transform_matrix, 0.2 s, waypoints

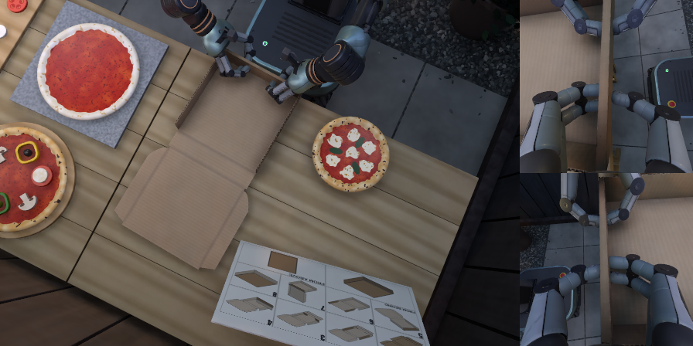R 467 -16 16, 9 74 -67, 100 -7 5, 5, tips 0 -12 129, 12 10 131, -12 11 130. L 475 64 8, 16 -57 -81, -97 7 -24, 7, tips 0 14 130, 12 -11 129, -12 -10 129. Base. Camera 853 206 1086, -14 -7 -99, -44 90 0
right matrix: 0.011 0.996 0.087 0.467 0.671 -0.072 0.738 -0.016 0.741 0.050 -0.669 0.016; gripper: 0.005; thumb: 0.000 -0.012 0.129; index: 0.012 0.010 0.131; middle: -0.012 0.011 0.130
left matrix: -0.194 -0.968 0.156 0.475 -0.821 0.073 -0.567 0.064 0.537 -0.238 -0.809 0.008; gripper: 0.007; thumb: 0.000 0.014 0.130; index: 0.012 -0.011 0.129; middle: -0.012 -0.010 0.129
base: 0.000 0.000 0.000

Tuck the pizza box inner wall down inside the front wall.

right matrix: 0.011 0.996 0.086 0.468 0.672 -0.071 0.737 -0.016 0.741 0.049 -0.670 0.016; gripper: 0.001; thumb: 0.000 -0.004 0.123; index: 0.012 -0.002 0.125; middle: -0.012 0.006 0.127
left matrix: -0.196 -0.968 0.156 0.475 -0.818 0.074 -0.571 0.065 0.541 -0.240 -0.806 0.008; gripper: 0.000; thumb: 0.000 -0.001 0.120; index: 0.012 0.005 0.120; middle: -0.012 -0.004 0.128
